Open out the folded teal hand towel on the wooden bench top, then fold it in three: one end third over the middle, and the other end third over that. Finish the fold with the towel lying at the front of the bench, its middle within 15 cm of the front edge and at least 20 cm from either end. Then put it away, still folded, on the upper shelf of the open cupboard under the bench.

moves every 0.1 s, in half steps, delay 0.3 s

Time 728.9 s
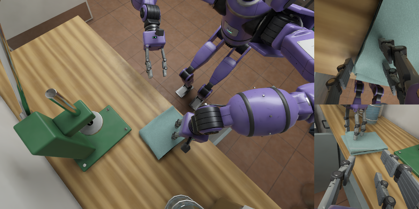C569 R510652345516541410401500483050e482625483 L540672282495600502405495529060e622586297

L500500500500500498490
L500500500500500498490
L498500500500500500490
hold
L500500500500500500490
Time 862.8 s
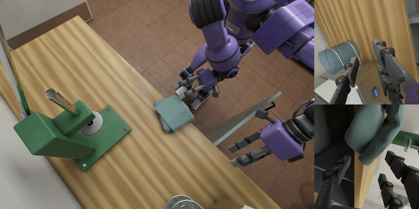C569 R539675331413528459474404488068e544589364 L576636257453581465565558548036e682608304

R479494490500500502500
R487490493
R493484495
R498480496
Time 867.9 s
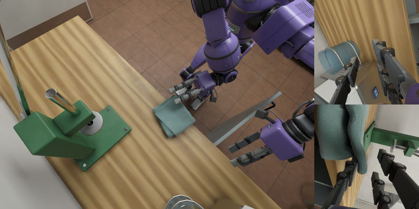C569 R532664322411521459481402492036e543582367 L576636257453581465565558548036e682608304

R500510498
R500504500
hold
R500498500
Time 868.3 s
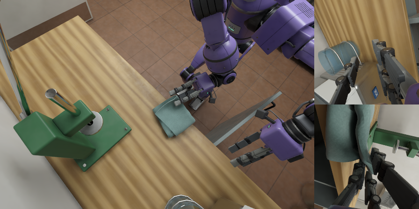C569 R532667322411521459481402491000e543584366 L576636257453581465565558548036e682608304

R500498500
hold
hold
hold
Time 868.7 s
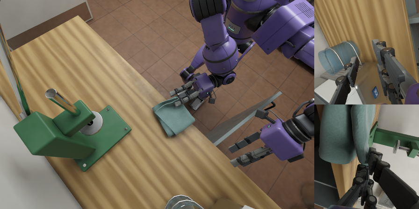C569 R532667322411521459481402491000e543585366 L576636257453581465565558548036e682608304

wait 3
R500494498502498498500
R502486496502498496500
R503474494503498494500
R505464489505498491500
R507452485507496487500
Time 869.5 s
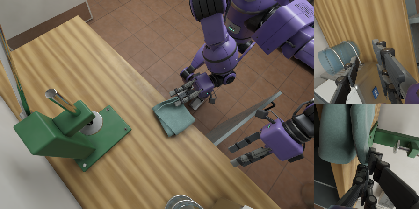C569 R532666321412522459480402491000e542583367 L576636257453581465565558548036e682608304

R506446483509496485500
R508440483509496485500
R510440481509496487500e470458541
R510436481509494485500e460472540
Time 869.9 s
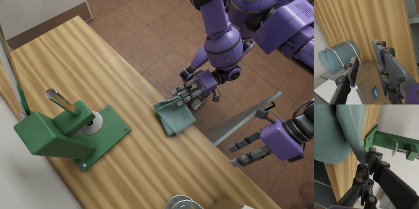C569 R533659319414529458474404487000e539576371 L576636257453581465565558548036e682608304

R512432479509494485500e458472542
R512426479507492485500e457484538
R516428480509492485500e459488536
R517428484509492485500e461498530
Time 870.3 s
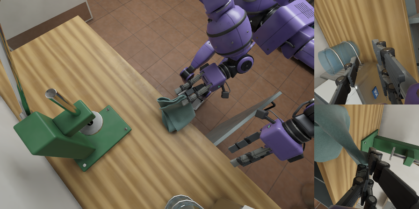C569 R535646315419541458464409480000e532567380 L576636257453581465565558548036e682608304

R519428488509490485500e468496527
R518436494509490487500
R518444498507492491500
R516460499503494494500
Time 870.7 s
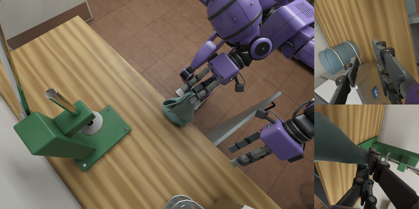C569 R539630311427553456455415472000e523564387 L576636257453581465565558548036e682608304

R512476499502496496500
R504490500502498498500
hold
hold
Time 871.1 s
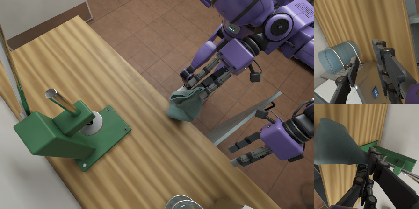C569 R543617310435561455450421465000e521561393 L576636257453581465565558548036e682608304

hold
hold
hold
R500500500500498500500
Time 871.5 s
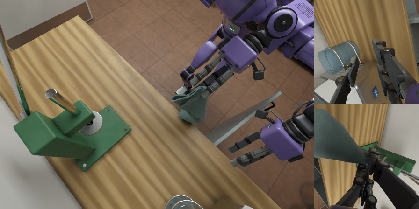C569 R543616310436562455449422464000e521560393 L576636257453581465565558548036e682608304

hold
hold
hold
hold
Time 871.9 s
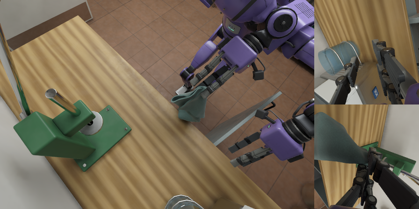C569 R543616310436562455450421464000e521560393 L576636257453581465565558548036e682608304

hold
hold
hold
hold
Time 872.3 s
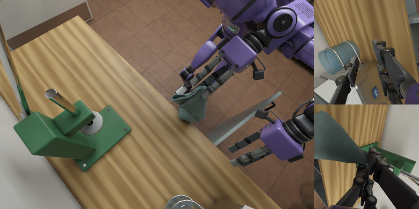C569 R543616310436562455449421464000e521561393 L576636257453581465565558548036e682608304

hold
hold
hold
hold
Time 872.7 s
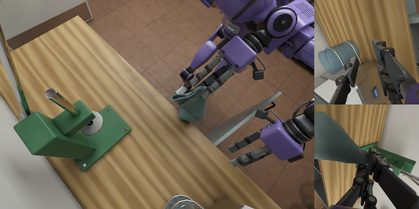C569 R543616310436562455449421464000e521561393 L576636257453581465565558548036e682608304

hold
hold
hold
hold
